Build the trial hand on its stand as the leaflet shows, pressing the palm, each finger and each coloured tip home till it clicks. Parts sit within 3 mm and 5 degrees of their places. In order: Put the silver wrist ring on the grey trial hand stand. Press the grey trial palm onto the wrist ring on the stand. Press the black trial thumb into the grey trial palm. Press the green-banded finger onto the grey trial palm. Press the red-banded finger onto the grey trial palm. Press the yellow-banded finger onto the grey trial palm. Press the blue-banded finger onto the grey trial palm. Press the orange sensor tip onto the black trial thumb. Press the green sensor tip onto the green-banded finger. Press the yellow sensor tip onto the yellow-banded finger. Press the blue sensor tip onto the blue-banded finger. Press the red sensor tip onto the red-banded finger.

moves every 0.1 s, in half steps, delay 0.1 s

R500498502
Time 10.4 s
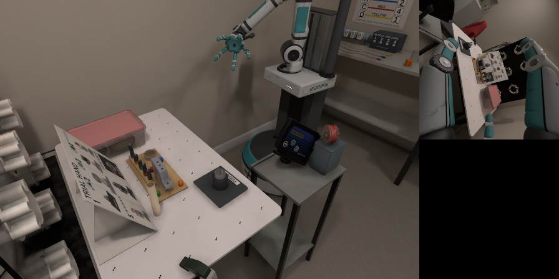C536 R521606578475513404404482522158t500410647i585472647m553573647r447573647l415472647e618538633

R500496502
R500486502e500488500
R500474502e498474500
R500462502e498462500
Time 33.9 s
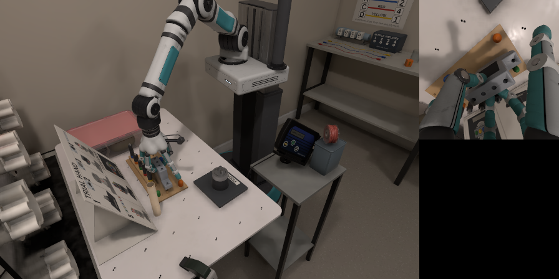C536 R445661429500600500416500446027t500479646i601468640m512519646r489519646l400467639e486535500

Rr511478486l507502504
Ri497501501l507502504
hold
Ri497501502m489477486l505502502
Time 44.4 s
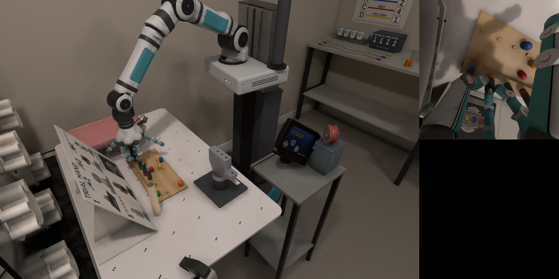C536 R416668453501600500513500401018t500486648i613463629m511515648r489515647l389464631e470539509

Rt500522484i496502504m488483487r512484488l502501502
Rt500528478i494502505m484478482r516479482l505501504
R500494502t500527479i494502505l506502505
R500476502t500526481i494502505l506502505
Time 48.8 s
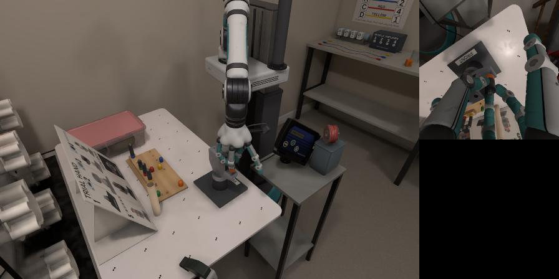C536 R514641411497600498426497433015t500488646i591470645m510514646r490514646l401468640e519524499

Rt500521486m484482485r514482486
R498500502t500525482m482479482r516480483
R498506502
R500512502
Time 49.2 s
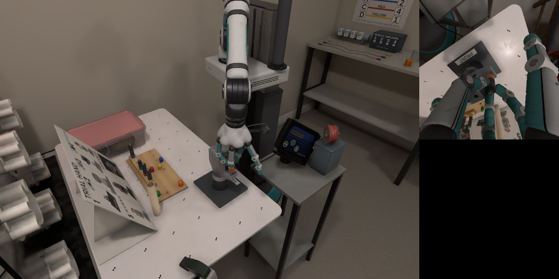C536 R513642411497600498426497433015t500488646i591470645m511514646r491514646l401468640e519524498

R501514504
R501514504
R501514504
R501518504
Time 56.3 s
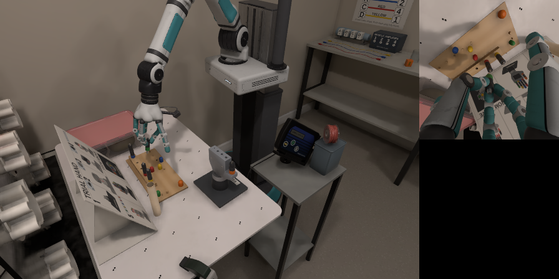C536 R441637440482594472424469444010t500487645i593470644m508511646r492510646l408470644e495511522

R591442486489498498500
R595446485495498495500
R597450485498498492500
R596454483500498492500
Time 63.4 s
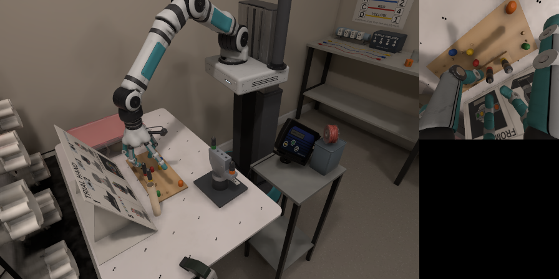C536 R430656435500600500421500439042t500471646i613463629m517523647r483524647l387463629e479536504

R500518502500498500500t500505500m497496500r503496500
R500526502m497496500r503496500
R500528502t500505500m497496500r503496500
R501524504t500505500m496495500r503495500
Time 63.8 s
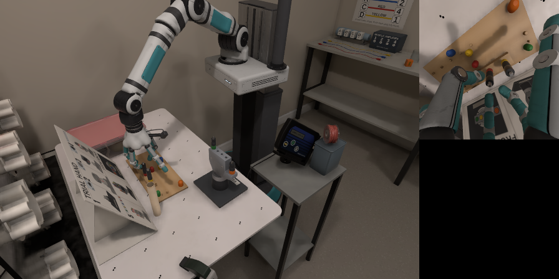C536 R430661435500600500421500439034t500476646i613463629m515520647r485520647l387463629e478539502

R501516504t500505500r503495500
Rt500505500m496495500r504495500
R500500502t500505500m496495499r504495499
Rt500505500m496495499r504495499
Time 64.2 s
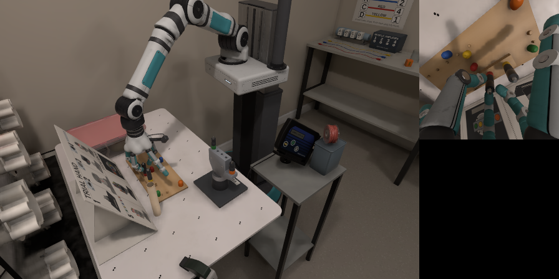C536 R430664435500600500421500439022t500481646i613463629m511515647r489515647l387463629e478540501

Rt500505500m497495500r504495500
Rt500505500m497496500r503496500
Rt500505497m497496497r503496497l501500501
Rt500516489i497501502m491488490r509488490l505502504
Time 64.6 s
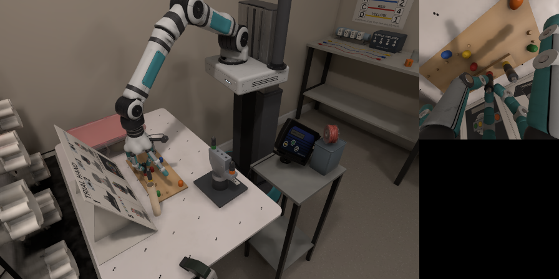C536 R430664435500600500421500439014t500485648i613463629m509512648r491512648l387463629e478540501

Rt500525481i494502505m486481483r514481483l506502505
R500494502t500527480i494502505m485480483r515480483l506502505
R501476504t500526481i494502505l506502505
R503452504498500500500i494502505l506502505
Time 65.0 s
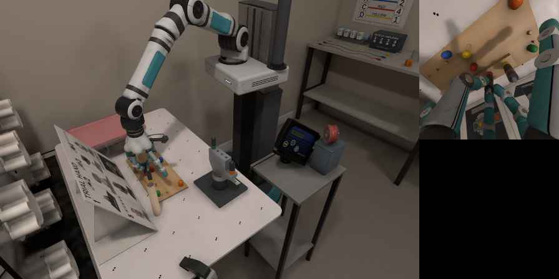C536 R430664435500600500421500439011t500487646i607465634m508511646r492511646l393465634e478539502

R510428500495500503500i494502505l506502504
R522412498489500506500i494502504l506502504
R538414496480500512500i494502504m486480483l506502504
R552426494471500518500l507502504
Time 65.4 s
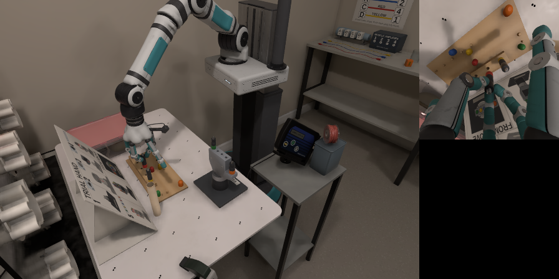C536 R433648434496600494421493439011t500487645i600468640m508511646r492511646l400467639e485526509

R564434491467500519500i495502503l507502504
R569438490469500516500l507502504
R579440486475500509500
R590440482484500501500i497501502l504502502
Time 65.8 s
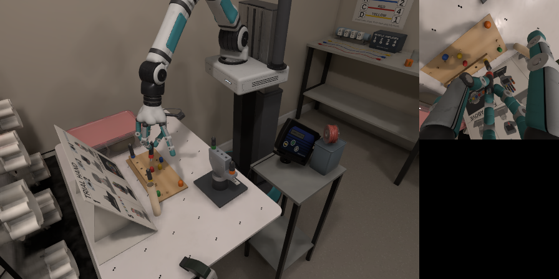C536 R446635431484595472424470443011t500487645i595469643m508511646r492511646l408470643e498511520

R596442481491498496500
R598446480496498493500
R600450478498498492500
R602454478498498492500
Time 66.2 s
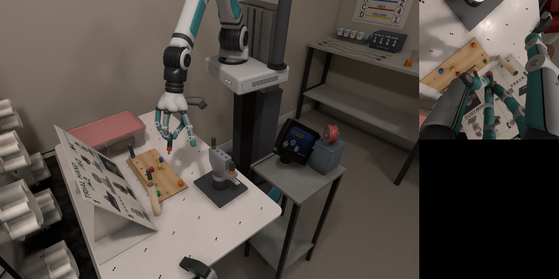C536 R467623426486593466423468444011t500487645i593470644m508511646r492511646l411471645e508505525

R604460477506498491500i501500499
R604466477516498487500
R595476477526500487500
R586488479532500487500t500525482i498500501
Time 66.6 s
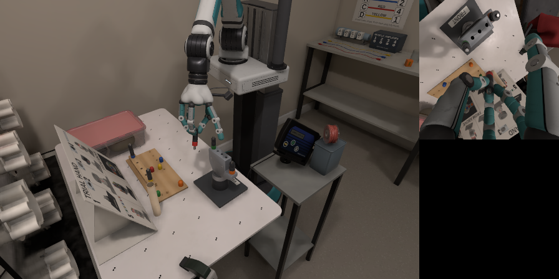C536 R489615421493596473422478442011t500487645i593470644m508511646r492511646l411471645e514506523

R582506480537500491500
R578520480535500491500
R555536487524500495500
R525542495512498498500
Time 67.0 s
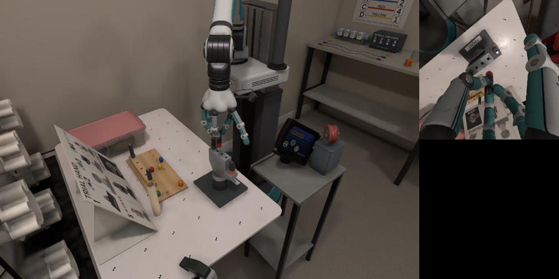C536 R506618416500600497421498439011t500487646i591470645m508511646r492511646l411471645e517514510

R509526502
hold
R501498504
hold
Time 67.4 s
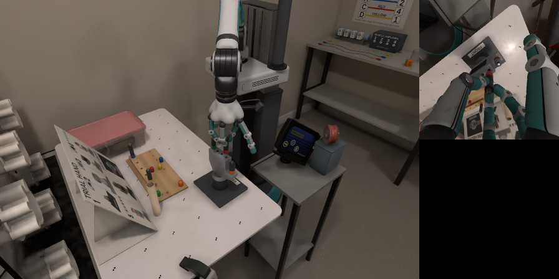C536 R508623416500600501421500438011t500487646i591470645m508511646r492511646l411471645e517516508

hold
R500502502
R500504502
R501506504
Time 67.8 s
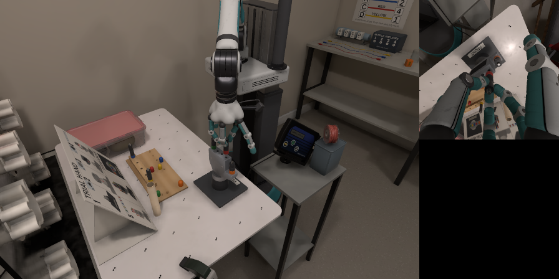C536 R508623416500600501421501439011t500487646i591470645m508511646r492511646l411471645e517516507

R501508504
R501508504
R500508502
hold
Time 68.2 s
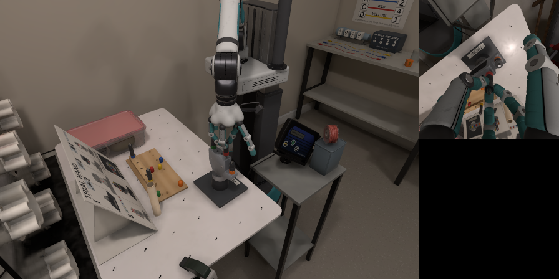C536 R508626416500600501421501439011t500487646i591470645m508511646r492511646l411471645e517516507

hold
hold
R501504504
R501512504
R500514502
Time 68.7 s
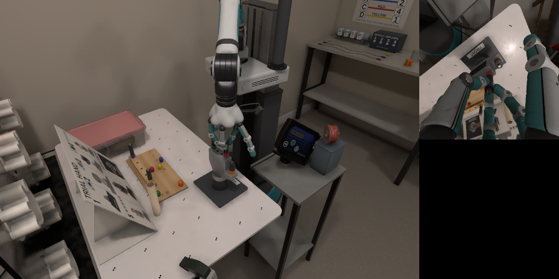C536 R508627416500600501421500439011t500487646i591470645m508511646r492511646l411471645e517517506

R500514502
R501514504
R501520504
R501520504
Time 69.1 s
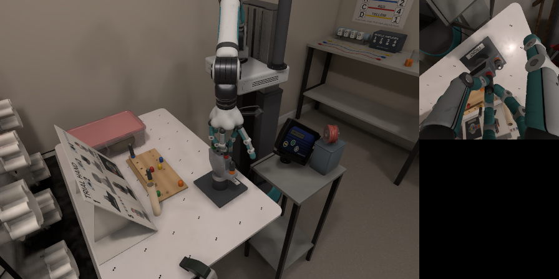C536 R508628416500600500421500439011t500487645i591470645m508511645r492511645l411471645e517518505

hold
R500510502
R501504504
R501498504
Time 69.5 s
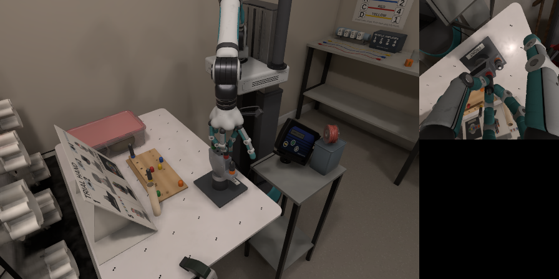C536 R508628416500600500421500438011t500487645i591470645m508511645r492511645l411471645e517518506

R500492502
R500492502
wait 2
Rt500514492m492489493r508490493
R500494502t500500499m500499500r500499500
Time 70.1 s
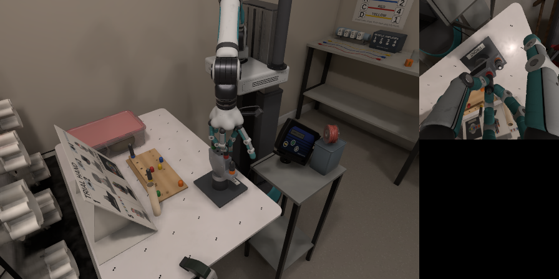C536 R508628416500600501421501438011t500486646i591470645m508511646r492511646l411471645e517517506

R500496502t500499500m500501500r500501500
R501498504m500500499r500500499
R503500504t500500499m500501499r500501499
R503496504m501501499
R500474502t500496499i501500499m503504499r497504499l498499499
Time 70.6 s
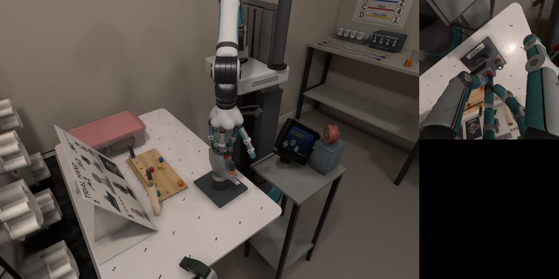C536 R508628416500600501421500439016t500484646i591470645m509513646r490513646l411471645e517517506

R495448503498502500500t500490500i511496493m506507500r494508500l489496494
R473440509490502500500t500488501i516495490m507509501r492511500l484494491
R449446512480500502500i515495490r494508501l485495490
R432470516471500506500i512496491l488496491
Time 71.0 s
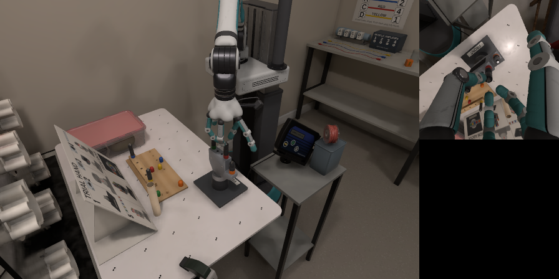C536 R504618417500600495421497439035t500474646i602467638m514520646r485521646l399467639e515511513

R422494518465500509500i505498495l492497493
R414514517465500511500i507498494m501501500l493498494
R409522516468500513500i504499496
R404532517480502512500
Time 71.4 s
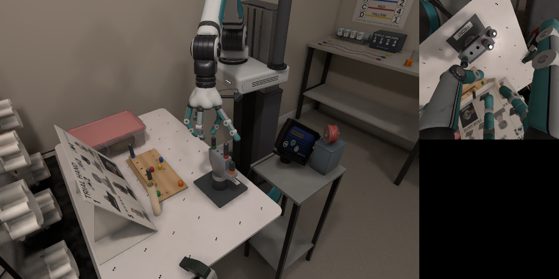C536 R487618419494596471422478442041t500471646i611464631m516523646r483523646l389464631e511506523

R400540518492502512500
R399548516498502511500
R401550514502502508500
R405554515509500502500
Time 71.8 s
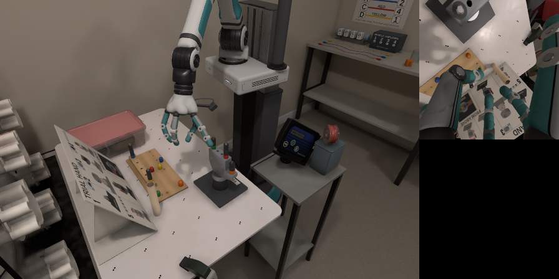C536 R465627422486593466423468445041t500471646i612464629m517523646r483523646l388464629e503510519

R409558514516500499500
R421558512523502493500
R433556509530502488500
R440558506534500485500
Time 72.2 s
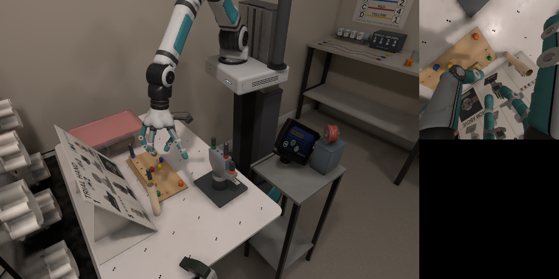C536 R447640424490597479422479441041t500471646i612464629m517523646r483523646l388464629e492522509

R446562507532500485500
R464560505522500489500
R481550506511500494500
R495528503
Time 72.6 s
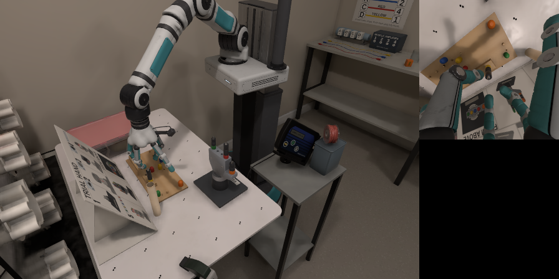C536 R437654425500600499421499439041t500471646i612464629m517523646r483523646l388464629e483538500

R498508502500500500500
hold
hold
R500506502t500503500m498498500r502498500
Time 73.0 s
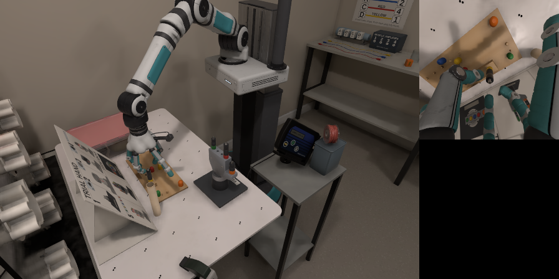C536 R436656426500600500421500439041t500471646i612464629m517523646r483523646l388464629e482539499

R503516504t500505500m497496500r503497500
R503524504
R500526502t500505500m497496500r503496500
R500522502t500505500m497496500r502496500
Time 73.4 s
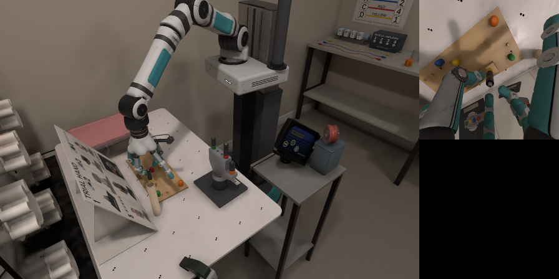C536 R437660426500600500421500439033t500476646i612464629m514520646r485521646l388464629e481542498

R500516502t500505500m497496500r502496500
R500506502t500505500m497496500r503496500
Rt500505500m497496500r503496500
Rt500505500m497496500r503496500
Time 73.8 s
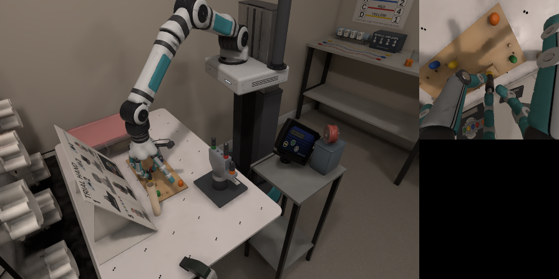C536 R436664426500600500421500439022t500482647i612464629m511516647r488516647l388464629e481543497

Rt500505500m497496500r503496500
Rt500505500m497496500r503496500
Rt500501500m499499500r501499500
Rt500511493i498501502m494491494r506492494l502500502
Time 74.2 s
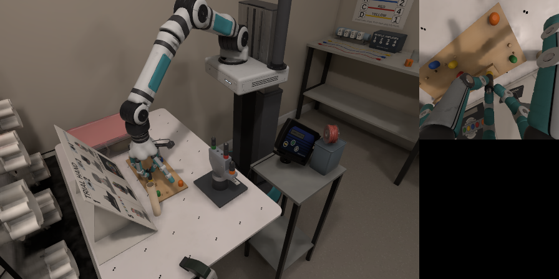C536 R436663425500600500421500439015t500486647i612464629m509513648r490513647l388464629e481543498

Rt500521485i495502504m488484487r512484487l505501505
R501496504t500528478i494502505m484478481r515479482l506502505
R501478504t500526480i494502505m485480482l506502505
R503456504498500502500i494502505l506502505
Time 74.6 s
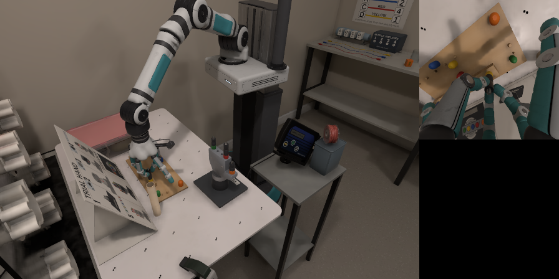C536 R436663426500600500421500439011t500488645i608465633m508511646r491512646l393465634e481542498

R515432503491500506500t500525481i494502505m486480483l506502505
R527420503484500509500i494502504l506502504
R537420503476500513500i494502504l506502504
R544428505471500516500i493502504
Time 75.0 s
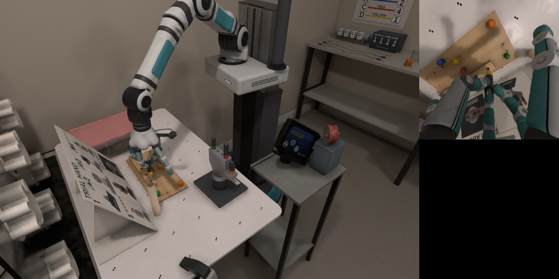C536 R440649425495599491421490439011t500488645i601467639m508511646r491512646l399467639e488527506

R552430506469500516500i493502504l505502503
R560428504468500513500i493502504l505502503
R568426503477500507500i493502503l505502503
R574424504488500500500
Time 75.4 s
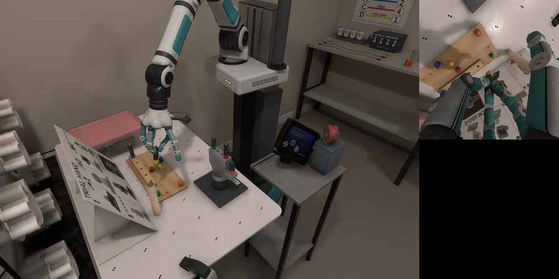C536 R451634425484594469423469444011t500488645i593470643m508511646r491512646l405469642e500511518

R580424502495498497500i497501502l503501501
R582428502499498494500
R586432501500498492500
R590438500500498492500m485480483l503501501
